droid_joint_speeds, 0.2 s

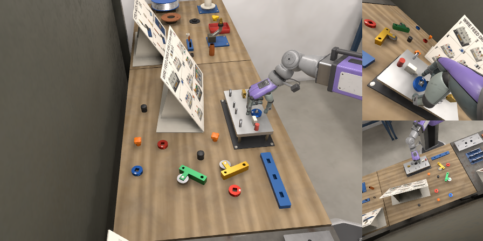R joints 60 82 26 32 -62 -61, 411 -432 85, -2 2 -100, 99 -15 -2, 31, tips 15 13 122, 15 82 123, 7 35 81, -8 29 74, -18 31 65. Torso joints 708. Base. Camera 843 373 834, -12 -74 -67, -98 21 -5

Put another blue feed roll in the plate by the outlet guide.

[0.00, 0.00, 0.000, 0.00, 0.00, 0.00, 0.67, 0.000, 0.000, 0.000, 0.000, 0.000, 0.000, 0.000, 0.005, 0.012, 0.001, 0.006, 0.011, -0.001, 0.001, 0.005, 0.000, 0.000, 0.000, 0.00]
